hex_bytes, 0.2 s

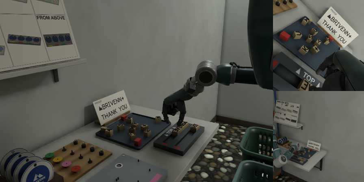R 130 352 763, 0 100 3, -85 -2 52, 15, tips 15 25 125, 16 68 126, 6 43 74, -10 40 66, -21 39 60. Base. Camera 412, -1 29 96, 100 3 0

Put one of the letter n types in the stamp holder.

7468F081080081D663D418017F28007F4803801800800800800800800800800800800800800
